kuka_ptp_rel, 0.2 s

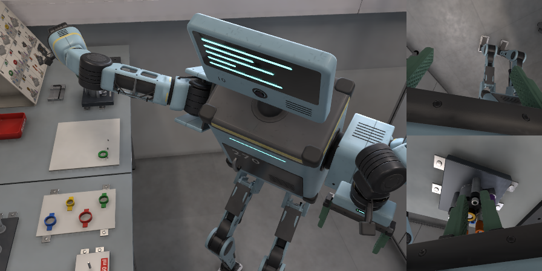R joints 142 58 81 60 64 91 79, 57 -803 87, -14 15 -98, -31 -94 -10, 19. L joints 31 128 30 129 -43 85 -133, 319 292 244, 0 0 -100, 0 -100 0, 110. Torso joints 367. Base. Camera 909 260 951, -65 -38 -66, -53 85 3

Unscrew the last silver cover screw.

R: PTP_REL {A1 -2.95, A2 0.58, A3 -0.27, A4 -0.59, A5 2.66, A6 1.55, A7 22.16}
R: GRIP(22.9)
